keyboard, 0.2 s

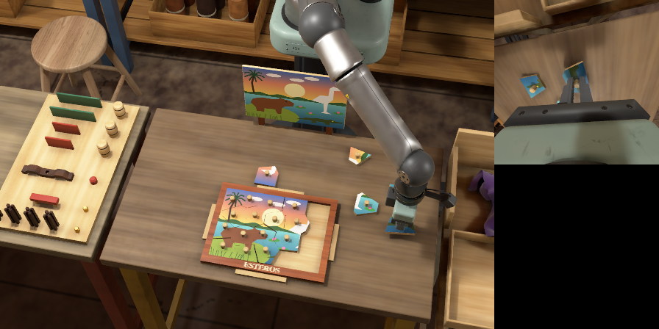R 292 1442 845, 0 100 0, -31 0 -95, 11. Base. Camera 1480, -4 81 58, 100 5 0

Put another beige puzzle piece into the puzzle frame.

> a9 r18 s3 x3
